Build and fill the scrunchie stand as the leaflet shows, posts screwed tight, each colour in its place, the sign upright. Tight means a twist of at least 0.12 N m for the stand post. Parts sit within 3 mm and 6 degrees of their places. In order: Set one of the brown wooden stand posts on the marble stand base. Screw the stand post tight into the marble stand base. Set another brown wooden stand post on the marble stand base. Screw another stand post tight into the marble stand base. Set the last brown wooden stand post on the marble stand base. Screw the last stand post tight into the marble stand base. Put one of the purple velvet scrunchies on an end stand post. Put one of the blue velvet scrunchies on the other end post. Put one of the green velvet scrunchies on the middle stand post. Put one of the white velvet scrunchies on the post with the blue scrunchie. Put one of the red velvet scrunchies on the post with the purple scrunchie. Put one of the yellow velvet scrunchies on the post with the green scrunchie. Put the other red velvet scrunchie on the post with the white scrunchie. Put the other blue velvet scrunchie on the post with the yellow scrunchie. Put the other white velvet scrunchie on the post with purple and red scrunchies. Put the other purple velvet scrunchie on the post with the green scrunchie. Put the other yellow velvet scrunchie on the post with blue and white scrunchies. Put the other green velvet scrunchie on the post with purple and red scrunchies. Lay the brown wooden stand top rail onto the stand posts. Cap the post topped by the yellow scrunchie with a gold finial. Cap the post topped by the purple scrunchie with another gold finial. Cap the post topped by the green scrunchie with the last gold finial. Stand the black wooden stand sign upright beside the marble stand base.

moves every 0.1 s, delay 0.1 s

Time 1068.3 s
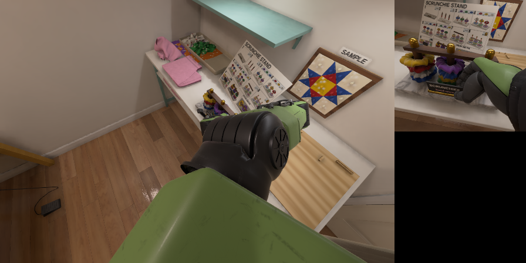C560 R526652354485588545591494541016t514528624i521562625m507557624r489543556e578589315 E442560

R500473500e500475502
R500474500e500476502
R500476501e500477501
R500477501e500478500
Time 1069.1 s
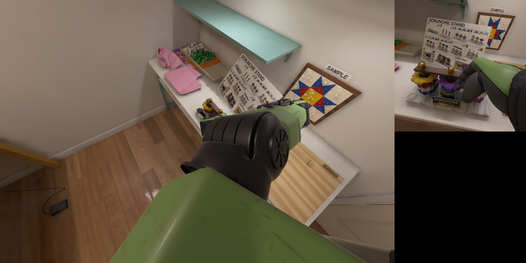C560 R526651354485588545591494541016t514528624i521562625m507557624r489543556e578589315 E442560

R500486500e500483498
R501493500
hold
R500500500
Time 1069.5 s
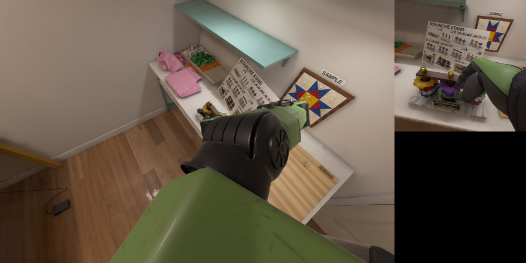C560 R527652354485588545591494541016t514528624i521562625m507557624r489543556e579589315 E442560

hold
hold
R497497502500499500500t501498500i502505500m500511501r501498507
R493493505500497500500t501490500i502514500m499519501
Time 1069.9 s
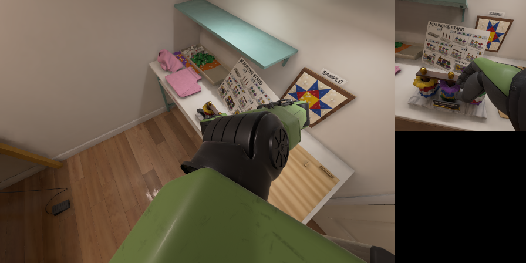C560 R526652355485588545591494542018t514528624i521563625m507558624r489542557e578589315 E442560

R489489508501494499500t501482500i502520500m500524501
R486487510501492498500t501476500i501526500m499527500r500499505
R482483512502490497500t500473500i501527500m500527500
R479479514503488497500t501478500i500524499m500525500
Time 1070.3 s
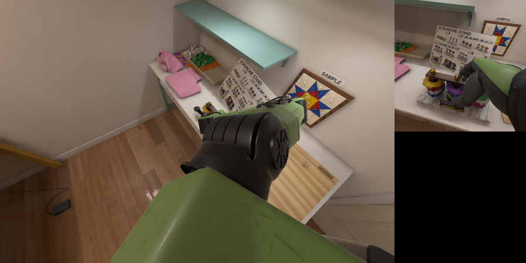C560 R520648359482588544585491551073t515504624i524592626m506591626r490540565e576587319 E442560

R478478514504487496500t500484499r500500501
R478477513504487496500
R479476512504488496500
R480476511503488496500
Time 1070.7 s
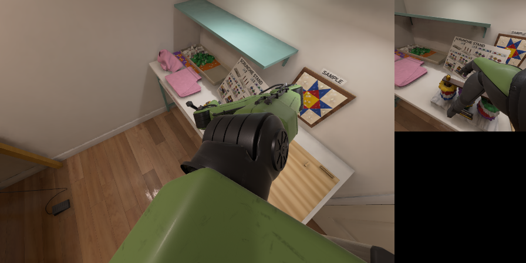C560 R511637364479586546574483566096t515488623i523606624m507606626r490540566e572581328 E442560

R482479509503490496500
R485482507503491497500
R488487505503493497500
R492491503502496498500
